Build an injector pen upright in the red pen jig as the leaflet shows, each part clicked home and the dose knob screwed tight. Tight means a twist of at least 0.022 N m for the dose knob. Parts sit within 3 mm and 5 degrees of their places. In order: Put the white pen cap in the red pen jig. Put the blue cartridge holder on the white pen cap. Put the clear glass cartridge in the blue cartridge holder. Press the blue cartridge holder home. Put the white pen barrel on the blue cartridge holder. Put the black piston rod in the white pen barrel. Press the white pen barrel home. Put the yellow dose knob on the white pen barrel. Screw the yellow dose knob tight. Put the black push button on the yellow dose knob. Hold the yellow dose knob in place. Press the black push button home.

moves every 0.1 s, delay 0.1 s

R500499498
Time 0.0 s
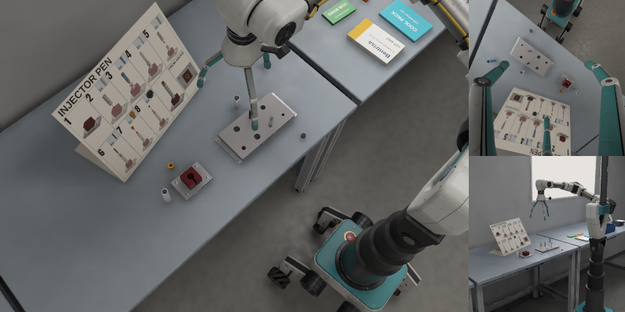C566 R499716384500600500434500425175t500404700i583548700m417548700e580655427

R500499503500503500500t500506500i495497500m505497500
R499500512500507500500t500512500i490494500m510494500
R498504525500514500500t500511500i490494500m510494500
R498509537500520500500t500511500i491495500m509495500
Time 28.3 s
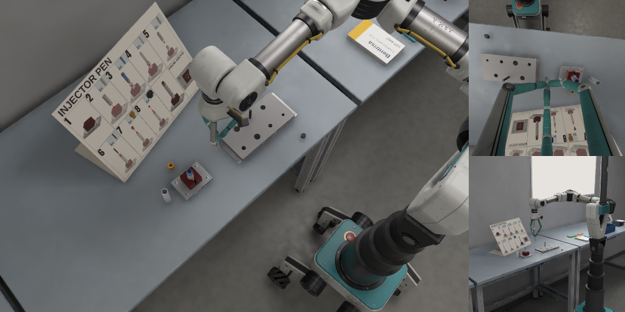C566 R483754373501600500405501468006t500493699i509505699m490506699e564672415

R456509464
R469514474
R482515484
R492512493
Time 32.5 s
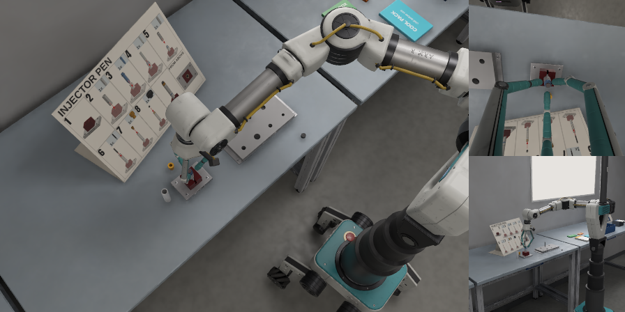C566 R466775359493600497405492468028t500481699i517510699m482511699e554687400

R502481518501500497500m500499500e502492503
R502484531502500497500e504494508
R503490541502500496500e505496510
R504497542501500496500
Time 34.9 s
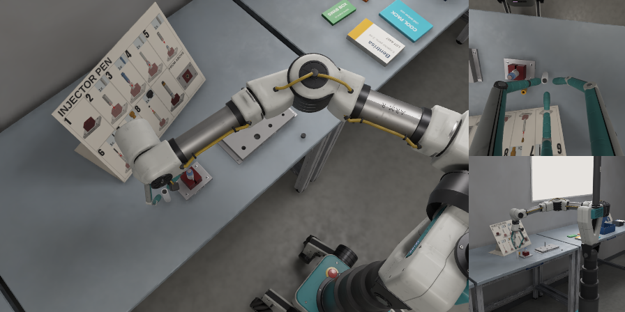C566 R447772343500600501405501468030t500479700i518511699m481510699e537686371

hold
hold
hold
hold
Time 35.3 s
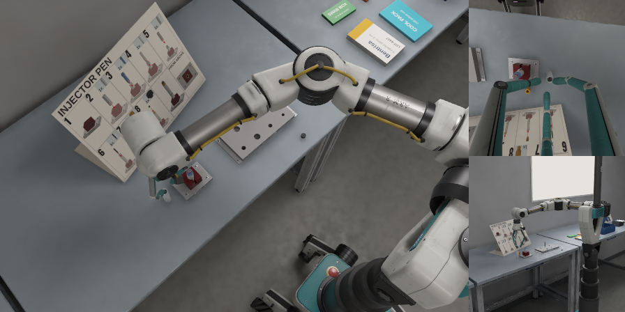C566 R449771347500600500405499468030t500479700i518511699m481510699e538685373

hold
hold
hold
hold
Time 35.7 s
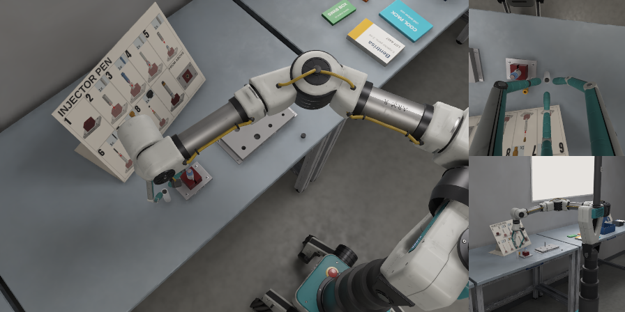C566 R448772345500600500405500468030t500479700i518511699m481510699e536686371

R501500499 B500500500
R501505499
R501511499
R501519499
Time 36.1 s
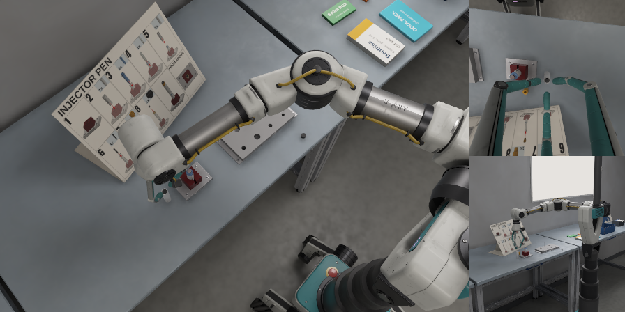C566 R448773346500600500405500468030t500479700i518511699m481510699e536686371

R501524499
R501526499
R500524498
R500520499
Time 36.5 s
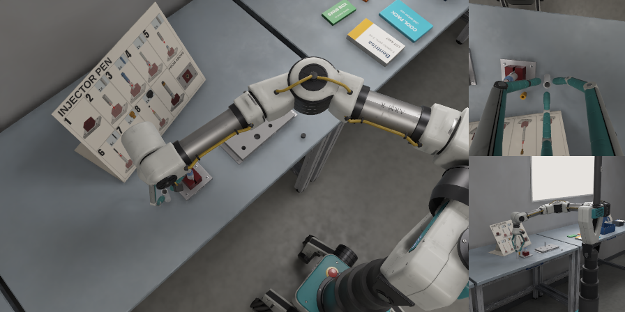C566 R449781346500600500405500468030t500479700i518511699m481510699e536690370

R501514499
R501508499
R501503499
hold
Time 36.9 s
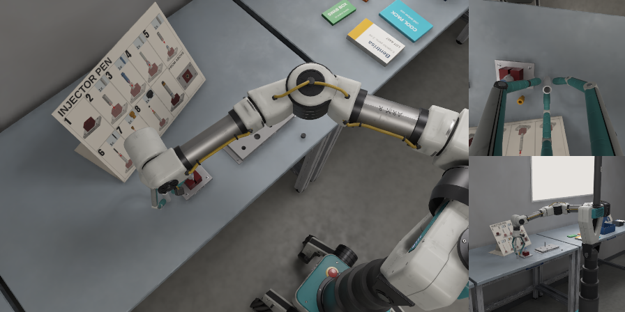C566 R449786345500600500405500468030t500479700i518511699m481510699e536694370

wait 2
Rt500506500i496497500m504498500
hold
Rt500506500i496498500m504498500
Rt500506500i495498500m504498500
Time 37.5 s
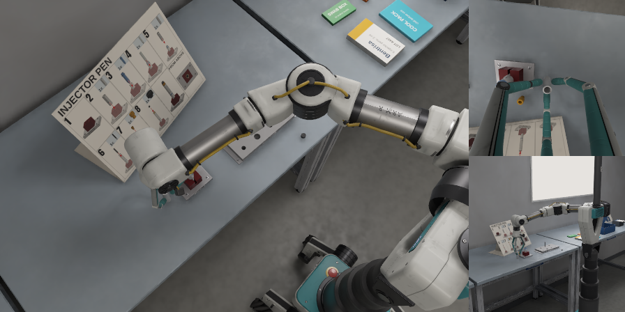C566 R449786345500600500405500468021t500484700i515508699m484509699e536694370

Rt500506500i496498500m504498500
Rt500502500i499500500m504497500
Rt500506497i493495497m507495497
Rt500512495i484491494m515491494
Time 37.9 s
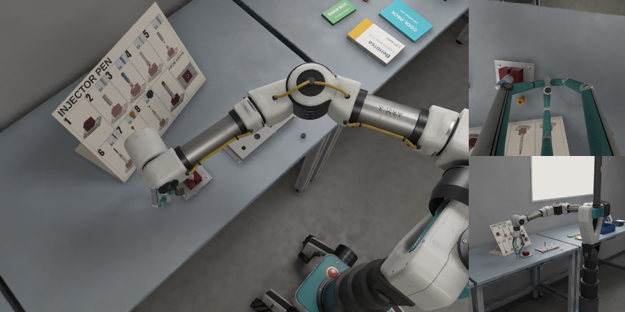C566 R449786346500600500405500468015t500488700i513508700m487508700e536694370

Rt500517493i478487490m521488490
hold
R501494499
R500486499t500514495e498491498
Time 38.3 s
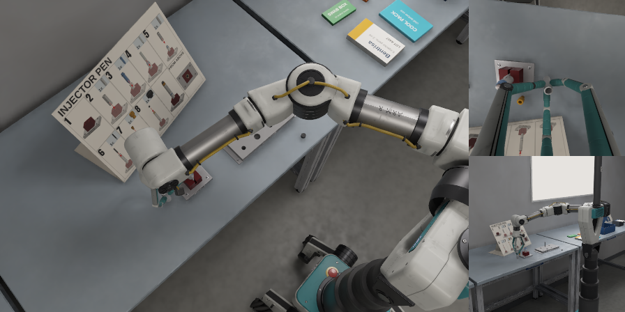C566 R449786346500600500405500468012t500490698i512507699m488507699e536694370

R502473500m521489491
R504460502
R512451508
R523446517e518466531
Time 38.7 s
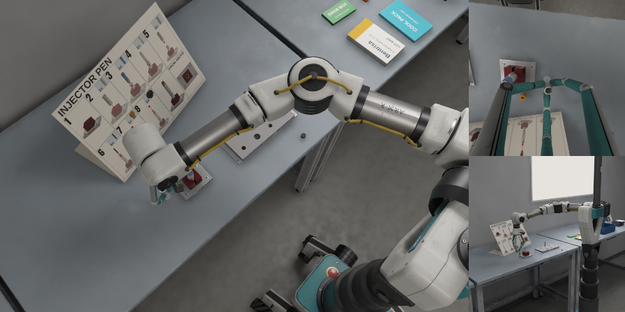C566 R449779346500600500405500468012t500490699i512507699m488507699e537690371

R532450525e526467540
R538461530i478489491e532472544
R535479527e528484537
R527494521
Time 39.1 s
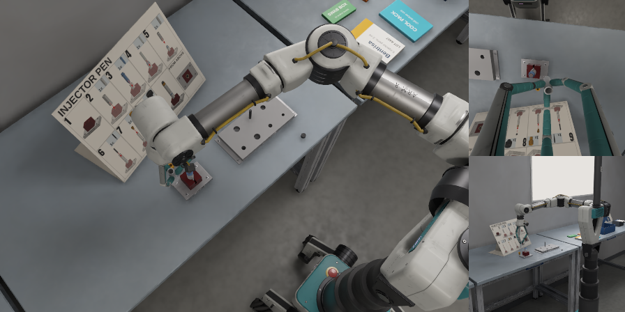C566 R458762353499600500405499468012t500490699i512507699m488507699e545678384

R517504511
hold
hold
hold
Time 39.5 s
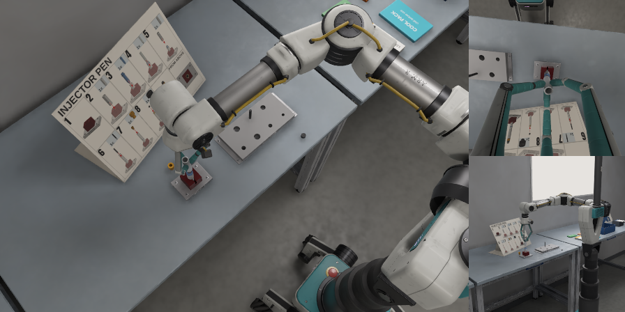C566 R465762359499600500405499468012t500490699i512507699m488507699e551677391

hold
R500499499
hold
Ri478489490m522490490
hold
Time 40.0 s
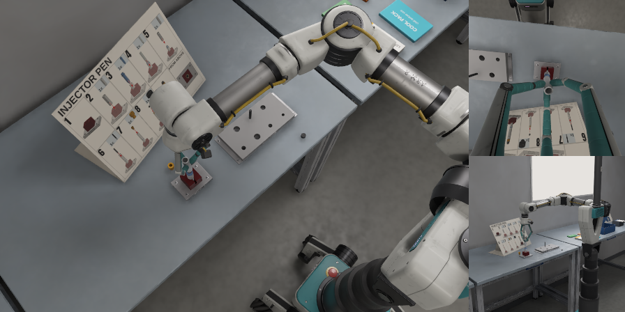C566 R465762359500600500405500468012t500490699i512507699m488507699e551677391

R499499498
hold
hold
hold
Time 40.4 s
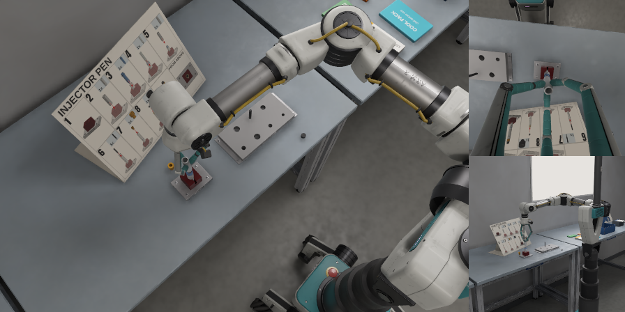C566 R465762359500600500405500468012t500491699i512507699m488507699e551677391

hold
R503501500498500503500t500515494i474488488m524488489
R505504501497500505500m525488489
R505507502497500505500t500516494
R503508501t500515495
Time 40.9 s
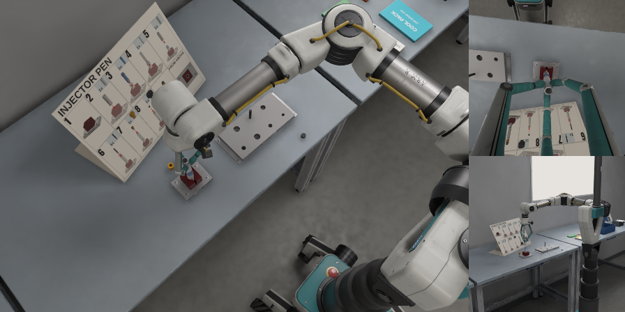C566 R465762359497600498405497468012t500491698i512507699m488507699e553677393

R501509499
R499508497
R500508497
R500508498
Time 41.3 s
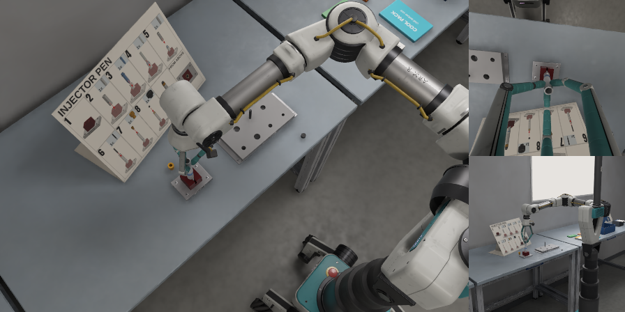C566 R466766359495600497405494468012t500491698i512507699m488507699e554679395

R501510499
R500512499
R501514499
R501514499
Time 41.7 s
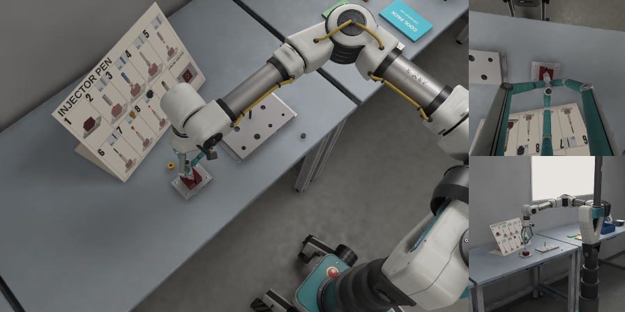C566 R466767359494600497405494468011t500491698i511507699m488507699e554681395

R501513499
hold
R501510499t500517493i477486490m523486490
R501509499
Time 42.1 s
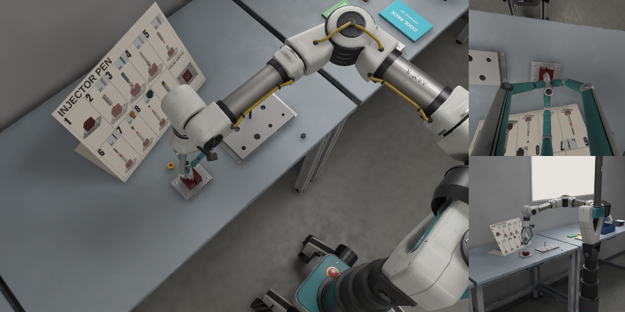C566 R465769359494600497405493468011t500491698i511507698m488507699e554682395

R501504499
R501499499
hold
hold
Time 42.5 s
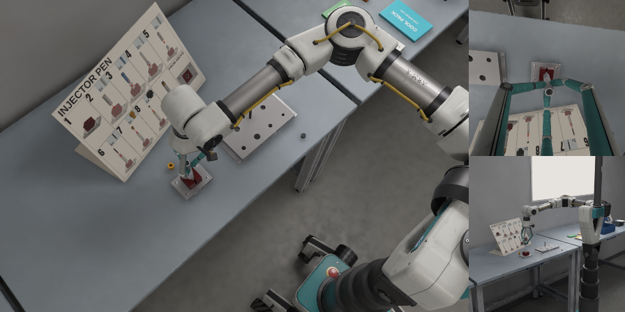C566 R466769359494600497405494468011t500492697i512507699m488507699e554682395

hold
R501500499t500508497i487493495m512493495
R501499499t500499500i500500501m501500500
Ri501500500m499500500
Rt500499500i501500500m499501500
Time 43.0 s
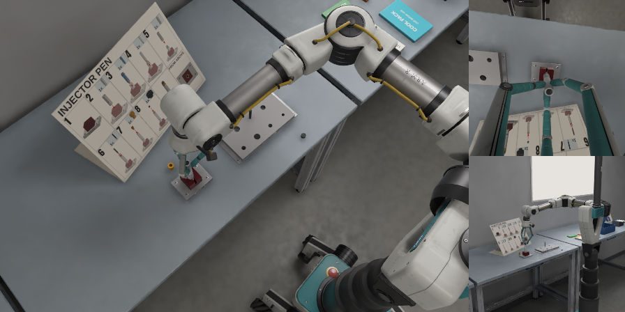C566 R466769359495600497405494468012t500491697i512507699m487507699e554681395

R500499499t500499500i501501499m499501500
R500498499t500498500i502501500m498501500
R500496498t500493501i504502500m497502500
R500492498t500493501i503501500m498501500e500494500
R501483498t500494501i501501500e500490499
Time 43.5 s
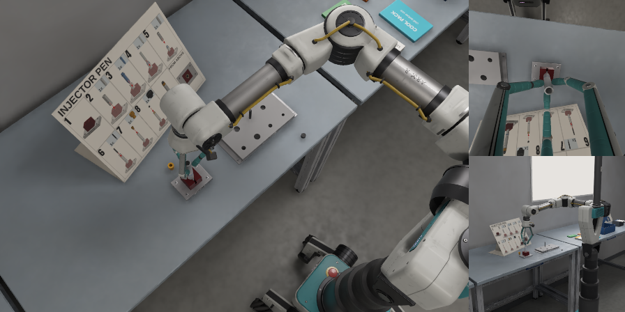C566 R466768359495600497405494468023t500485698i517510699m483510699e554681395

R501472499t500497501e501484499
R504457503e507479503
R509447510m499500500e511472506
R522451525501500499500
